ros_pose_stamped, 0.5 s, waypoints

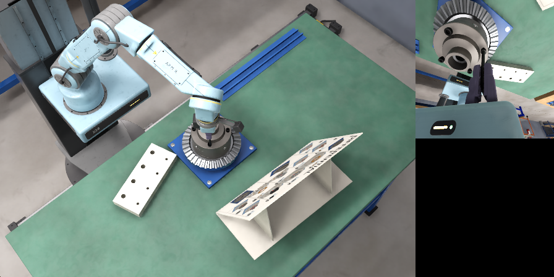R 602 158 194, 0 0 -100, 71 -71 0, 5. Base. Camera 1176 -290 1453, -39 30 -87, 66 75 -4
pose: {position: {x: 0.6017, y: 0.1576, z: 0.1942}, orientation: {x: -0.924, y: -0.382, z: -0.001, w: 0.000}}
gripper: {position: 0.0053}
base: {forward: 0.0000, left: 0.0000, turn_left: 0.000}

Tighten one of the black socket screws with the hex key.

pose: {position: {x: 0.6025, y: 0.1598, z: 0.1970}, orientation: {x: -0.924, y: -0.382, z: 0.010, w: -0.017}}
gripper: {position: 0.0000}
